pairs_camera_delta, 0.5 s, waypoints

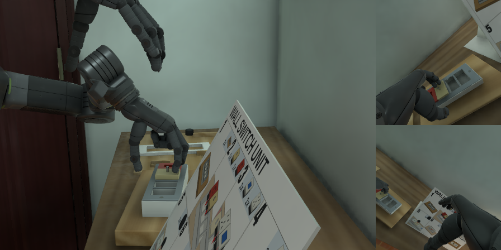R -103 -87 681, 2 97 26, 100 -4 4, 96, tips 15 -12 123, 21 106 124, 4 106 125, -13 107 122, -28 104 102. L -61 80 987, 3 97 24, -100 1 8, 60, tips 15 -9 124, 24 -84 126, 6 -83 125, -10 -40 66, -21 -39 60. Base. Camera 422, -3 -97 -26

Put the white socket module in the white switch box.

R: position x=+0 y=-1 z=+1 rotation rx=+0.0 ry=+0.0 rz=+0.0 | L: position x=+44 y=-35 z=+64 rotation rx=+0.7 ry=+15.0 rz=+4.8 grip=+1 thumb thumb_x=+0 thumb_y=+1 thumb_z=+0 index index_x=+0 index_y=-1 index_z=+0 middle middle_x=+0 middle_y=-1 middle_z=+1 ring ring_x=+0 ring_y=+0 ring_z=+0 little little_x=+0 little_y=+0 little_z=+0 | base forward=+0 left=+0 turn_left=+0.0
